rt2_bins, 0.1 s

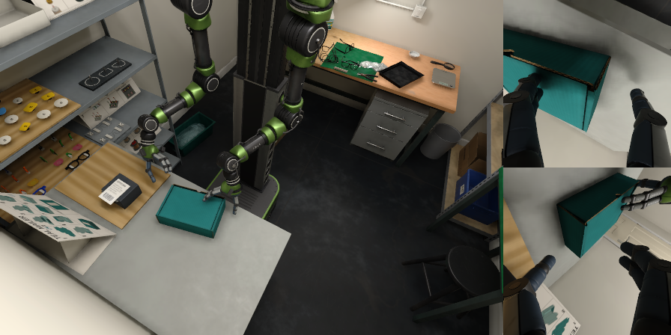R 487 -182 928, 44 77 -46, -35 62 71, 96, tips 0 -57 146, 12 56 147, -12 56 147. L 454 116 867, 43 -25 -87, -19 91 -36, 126, tips 0 75 146, 12 -74 147, -12 -74 146. Base. Camera 957 467 1979, -55 -24 -80, -47 88 6

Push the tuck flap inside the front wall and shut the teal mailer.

0 128 128 128 128 128 128 63 128 128 128 128 128 128 128 128 128 128 128 128 128 128 128 19 128 128 128 128 128 128 128 128 128 128 128 128
